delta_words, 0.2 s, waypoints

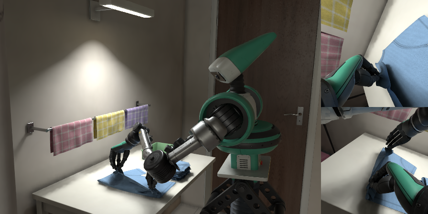R -32 541 1205, -18 93 -32, -88 0 48, 0, tips 15 39 124, 22 49 125, 5 49 126, -12 47 122, -28 49 109. L -198 505 1324, -20 91 -36, 79 -7 -61, 0, tips 15 -38 125, 21 -50 126, 4 -49 125, -12 -47 122, -27 -49 109. Base. Camera 1414, 0 15 99, 100 -1 0

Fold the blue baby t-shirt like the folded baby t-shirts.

R right 2 down 4 away 5 tipnear 3 tipleft 2t506539478i496478488m500487493r500500500l500500500 L right 6 down 12 away 14 tipnear 4 cw 3t506459477i497524488m501510495r500500500l500500500 B500500500
